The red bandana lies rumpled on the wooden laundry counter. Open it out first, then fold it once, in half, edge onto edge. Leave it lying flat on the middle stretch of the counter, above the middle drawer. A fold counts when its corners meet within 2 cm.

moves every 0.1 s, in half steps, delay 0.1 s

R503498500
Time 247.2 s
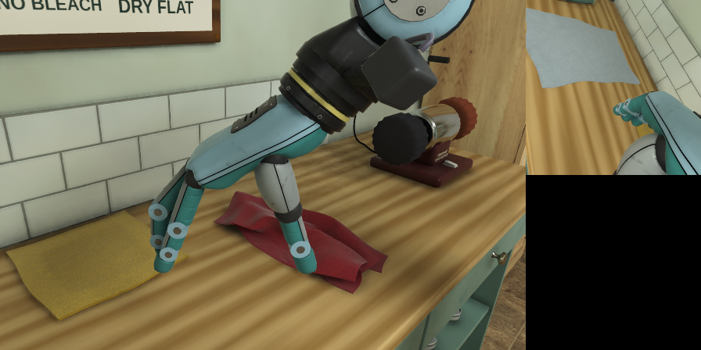C524 R495551322500600500400500502096t515488623i521606624m504606625r487607622l472604602e607456316

R508502513500498500500t500503501i500497501m500496500r500496500l500497501
R515506533500494500500t500507501i500493501m500493500r500493500l500495503
R525514563500488500500t500510501i500490501m500490500r500490500l500493504
R534520585500482500500t500511500i500490500m500490500r500490500
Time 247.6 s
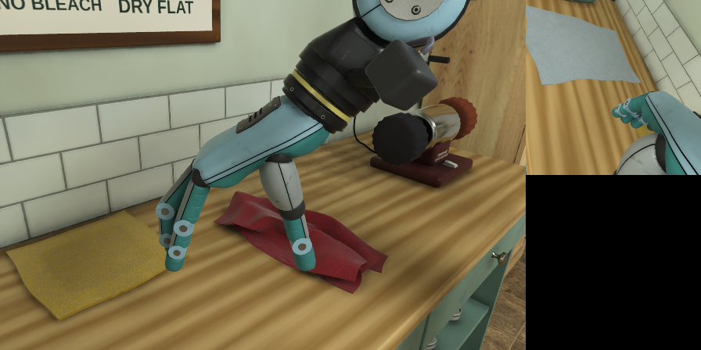C524 R496551326500600500400500500092t515493624i521600626m504601625r488601622l472601604e608456316

R541526602500480500500t500510500i500490500m500489500r500490500l501494503
R545528610500478500500t500510500i500490500m500489500r500490500l501493503
R547530614500476500500t500506500i500490500m500489500r500489500l500491503
R546530616502476501500t500506500i500496500m500495500r500495500
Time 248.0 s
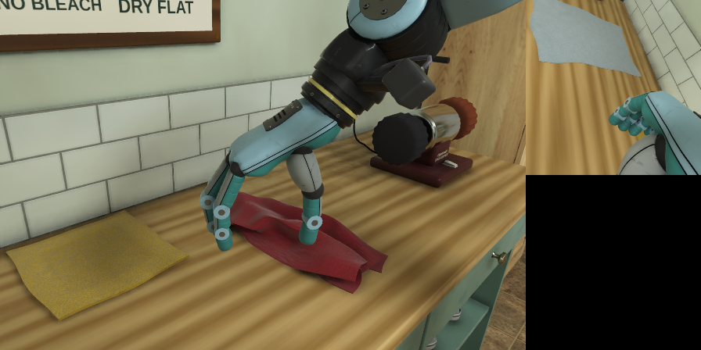C524 R503556343501600500401500489066t515506624i521586626m504587625r488588622l473592608e608457321

R546530616502476501500t500505500i500497500m500496500r500496500l500496500
R546528616502476501500t499500500i500499500m500499500l500497500
R547528614500476500500t500505500i500496500m500497500e502520591
R547528614500476500500t500501500i500499500m500499500
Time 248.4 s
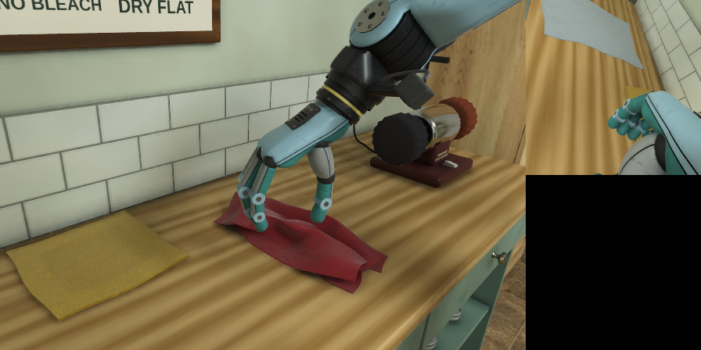C524 R511562366500600500404500473056t515511624i521582626m504582625r488582622l472585609e606459337

R547530614500476500500t501504500i500498500m500499500l500499500
R546530616500478500500t500499500i500501500m500501500
R546530616500478500500t500499500
R546530613500478500500t500499500
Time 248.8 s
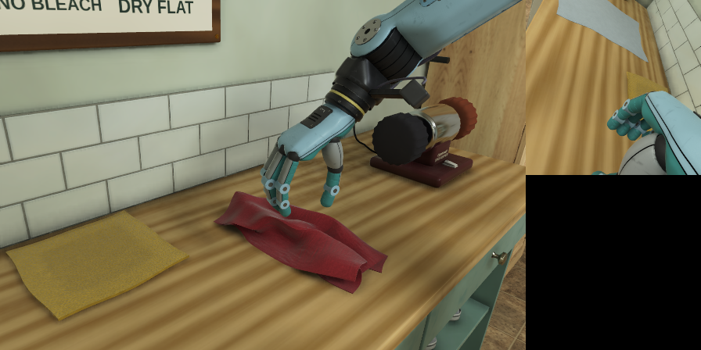C524 R519567386500600500408500460054t515512624i521581626m504581625r488582622l472584610e608465353

R547530614500476500500
R546530613500476500500
R545536608500478500500
R542548598500480500500
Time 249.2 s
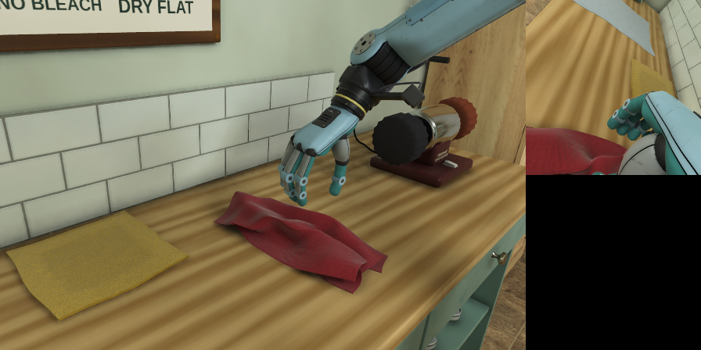C524 R525572403500600499414499449055t515512624i521581626m504582625r488582622l472584610e608470365

R533568577500486500500
R524588552
R514588528
R508574516
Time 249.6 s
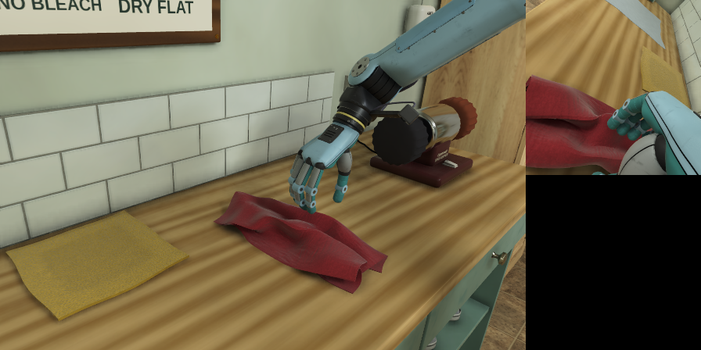C524 R530585416500600499419499442055t515512624i521581626m504582625r488582622l472584610e609480379

R505548506
hold
hold
R501498498
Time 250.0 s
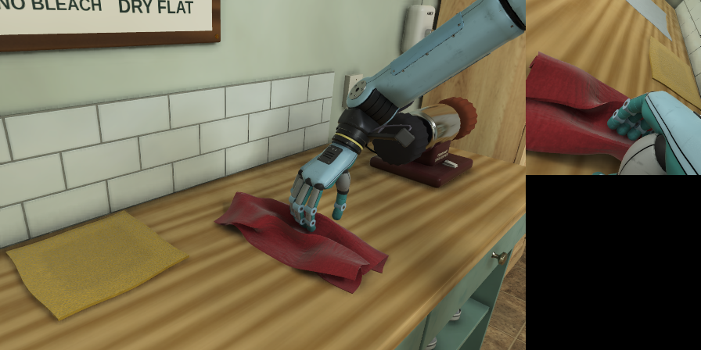C524 R531593418500600499418499442055t515512624i521581626m504582625r488582622l472584610e608486385

hold
R501498498
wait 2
R502496497
R502494497
hold
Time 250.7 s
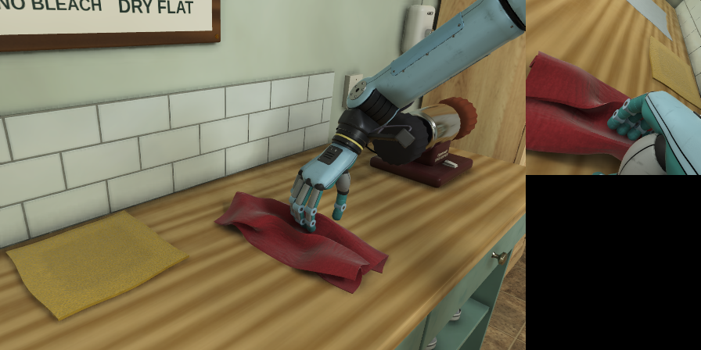C524 R531593418500600499418499442055t515512624i521581626m504582625r488582622l472584610e608486385

R502496497
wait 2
Rt500502500i500498500m500498500r500498500l500499500
Rt500505500i500495500m500495500r500495500l500496500
Rm500495500r500495500
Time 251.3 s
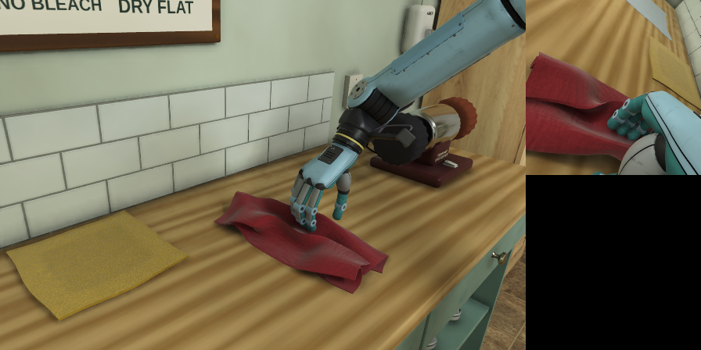C524 R531593418500600499418499442053t515513624i521580626m504581625r488581622l472583610e609485385

Rt500505500i500495500m500495500r500495500l500496500
Rt500504500i500495500m500495500r500495500l500496500
Rt500504500i500494500m500495500r500495500l500496500
Rt500504500i500494500m500495500r500495500l500496500
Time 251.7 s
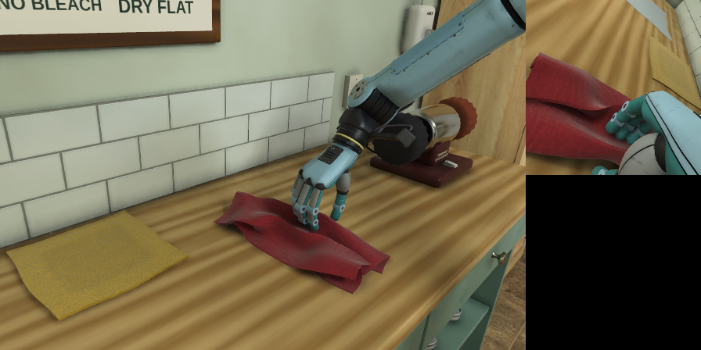C524 R531593418500600499418499442039t515519624i521573626m504573625r488573622l472577610e609485385

Rt500504500i500494500m500495500r500495500l500496500
Rt500504500i500494500m500495500r500495500l500496500
Rt500504500i500494500m500495500r500495500l500496500
Rt500505500i500494500m500495500r500495500l500495500
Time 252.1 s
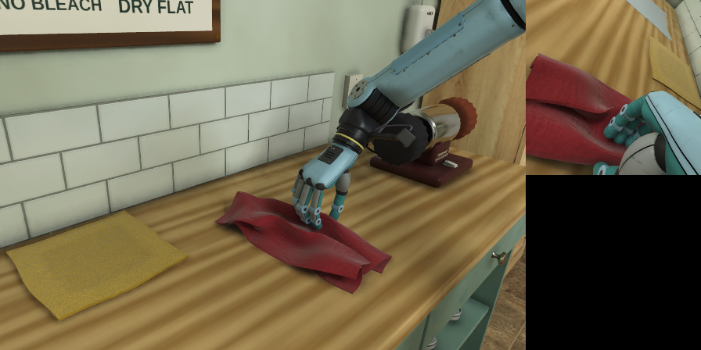C524 R531593418500600499418499442028t515523625i521566626m504567625r488568622l472572610e609485385

Rt500505500i500494500m500495500r500495500l500495500
Rt500505500i500494500m500495500r500495500l500494500
Rt500505500i500494500m500495500r500495500l501494500
Rt500505500i500493500m500495500r500495500l501494500
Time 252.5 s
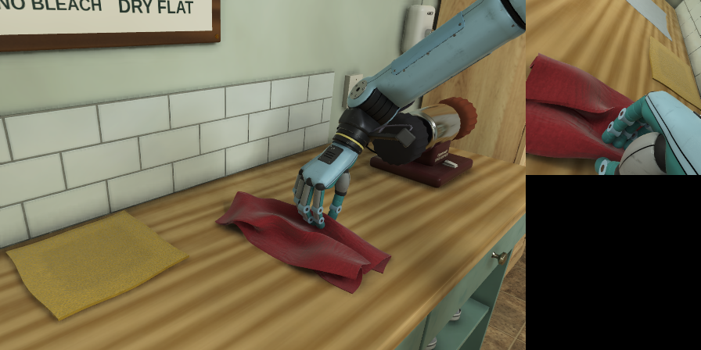C524 R531593418500600499418499442016t515529625i521559626m504561626r488561622l472565610e609485385

Rt500505500i500493500m500494500r500495500l500494500
Rt499505500i500493499m500494500r500494500l500494500
Rt499506500i500493498m500494500r500494500l500494500
Rt500506499m500494499r500494500l500494500
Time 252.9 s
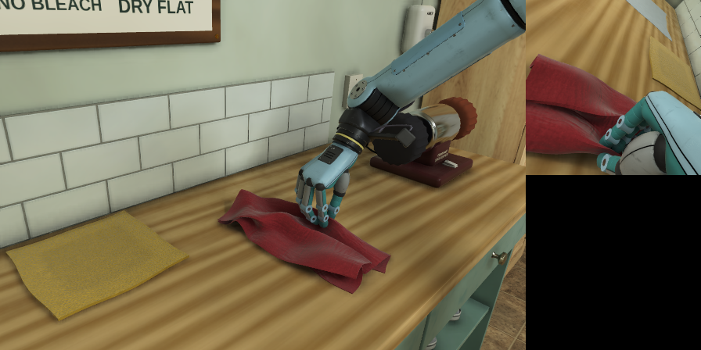C524 R531593418500600499418499442003t515535625i521550626m504555626r488555622l472558610e609485385

Rt500507499m500494499r500494500l500494500
Rt500508499m500494499l500494499
Rt501509498i499496499m500498499r500497499
Rt502518494i499490496m500495497
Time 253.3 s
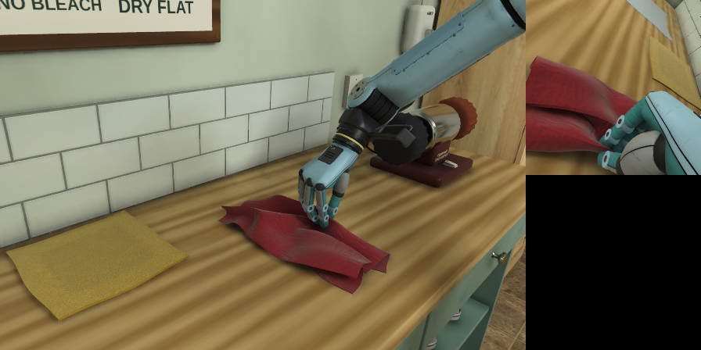C524 R531593418500600499418499442000t515536626i521551626m504550626r488548622l472550609e609485385

Rt503525490i498485494m501493496
Rt503526489
Ri499486494m501493497
hold
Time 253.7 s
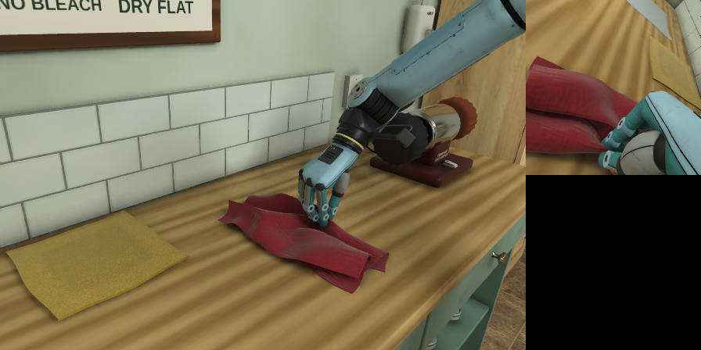C524 R531593418500600499418499442000t513536625i518550625m504549625r488547621l472549609e609485385

hold
Rt503526490
hold
R501494498
R504476501505500496500
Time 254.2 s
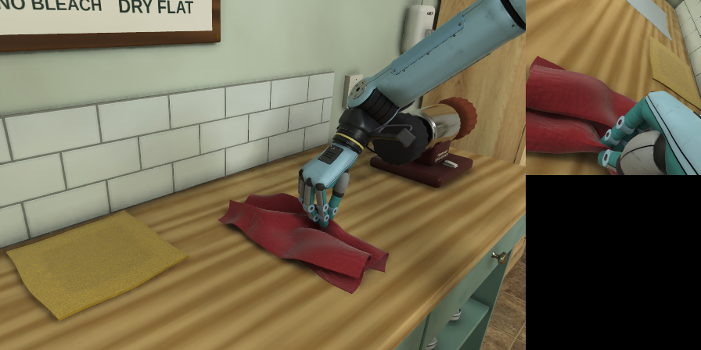C524 R531593418500600499418499442000t515537625i521551626m504549626r488547621l472549609e609485385

R506450505509498492500
R510418507513498482500
R513396512517500477500
R520382517519500474500
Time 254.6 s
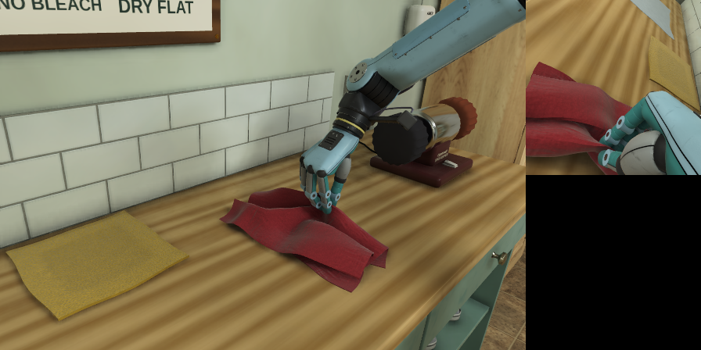C524 R533584419506600504419507442000t515537625i521551626m504549626r488547621l472549609e607481380

R527380525519500474500
R545398540520500473500
R563422559520500473500
R579450575517500473500
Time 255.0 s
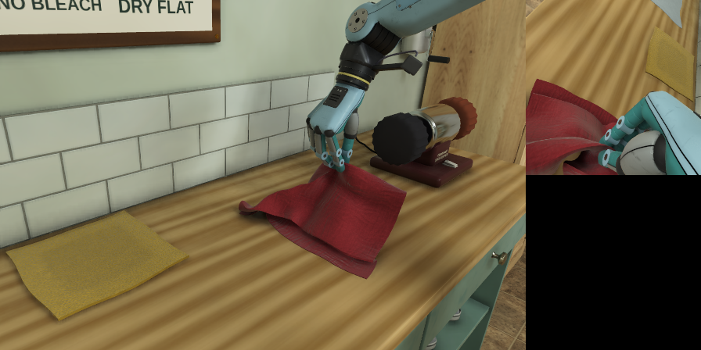C524 R539565425521596516422526444000t515537625i521551626m504549626r488547621l472549609e604473369

R587468584516500475500
R592480588515500476500
R592482588517500477500
R589484585515500479500
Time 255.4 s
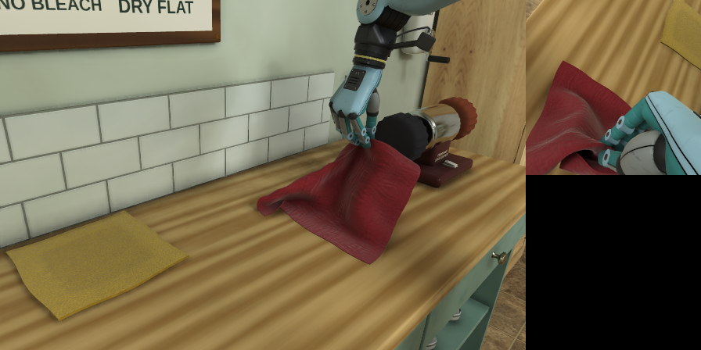C524 R553560440534590525427543447000t515538625i521551626m504549626r488547621l472549609e604473369

R585484580515500479500
R570486567513500482500
R555488550511500486500
R533492529
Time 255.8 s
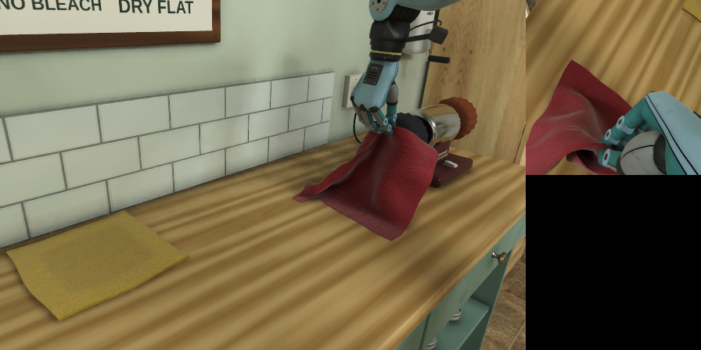C524 R567557454544584532432555451000t515538625i521551626m504549626r488547621l472549609e605476372

hold
hold
hold
hold
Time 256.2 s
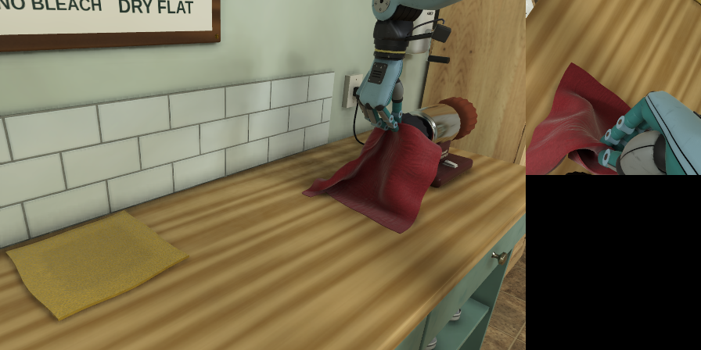C524 R570557457547582534433557452000t515538625i521551626m504549626r488547621l472549609e605476374

hold
hold
hold
hold
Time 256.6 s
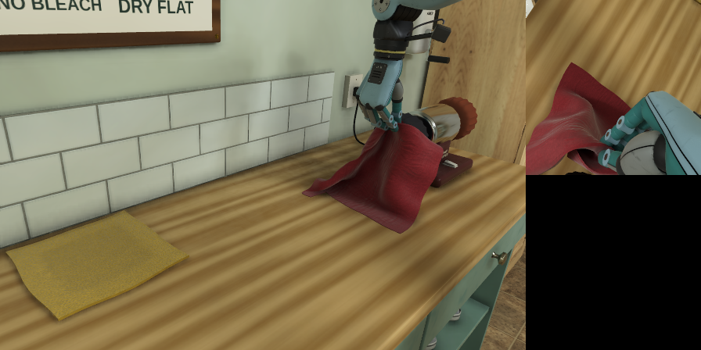C524 R570557457547582534434557452000t515538625i521551626m504549626r488547621l472549609e605476374

hold
hold
hold
hold
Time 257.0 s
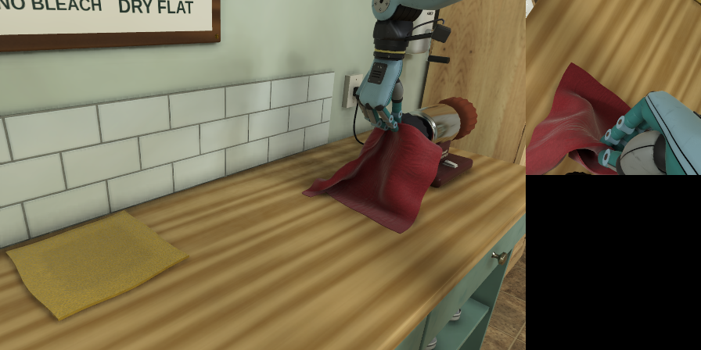C524 R570557457547582534434557452000t515538625i521551626m504549626r488547621l472549609e605476374

hold
hold
hold
hold
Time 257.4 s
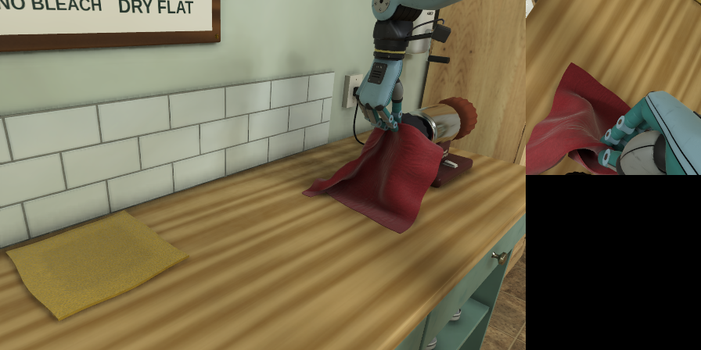C524 R570557457547582534434557452000t515538625i521551626m504549626r488547621l472549609e605476374

hold
hold
hold
hold
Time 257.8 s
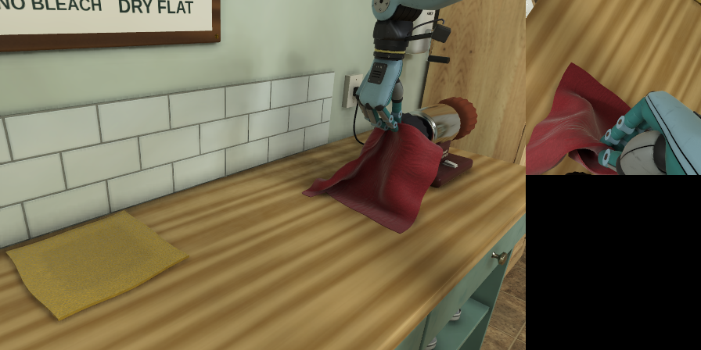C524 R570557457547582534434557452000t515538625i521551626m504549626r488547621l472549609e605476374

hold
hold
hold
hold
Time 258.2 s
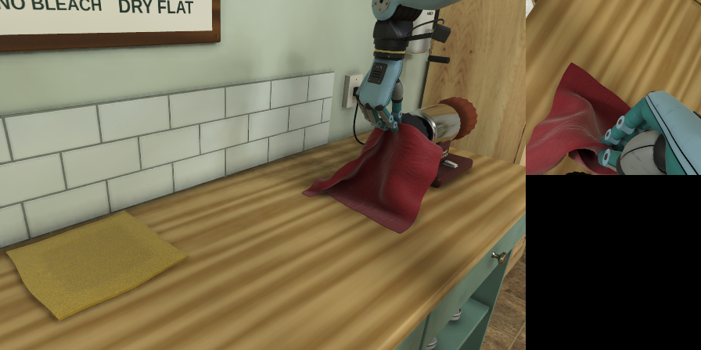C524 R570557457547582534434557452000t515538625i521551626m504549626r488547621l472549609e605476374

hold
hold
hold
hold
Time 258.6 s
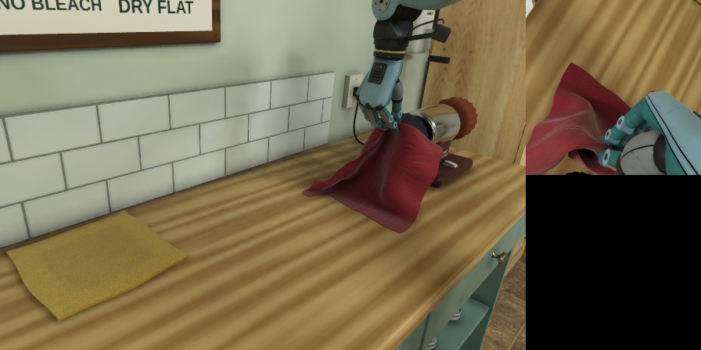C524 R570557457547582534434557452000t515538625i521551626m504549626r488547621l472549609e605476374

hold
hold
hold
R509518504
R514542511
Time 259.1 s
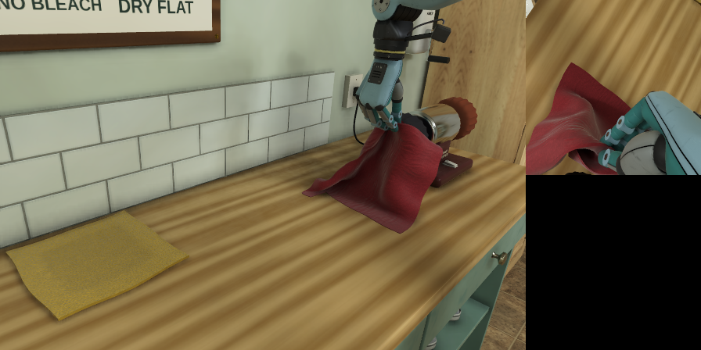C524 R570557457546582534434557452000t515538625i521551626m504549626r488547621l472549609e605476374

R511570506496500505500
R499586494493500510500
R484594481490500513500
R476596472490500513500
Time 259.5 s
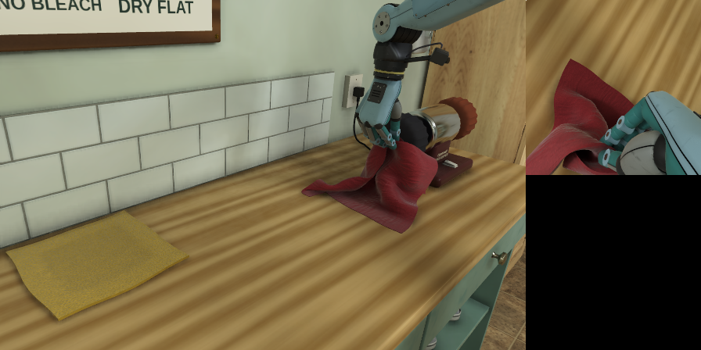C524 R571569458544584532432554451000t515538625i521551626m504549626r488547621l472549609e606479377

R466590465492500514500
R464584461492500514500
R467570463493500512500
R474556471494500508500
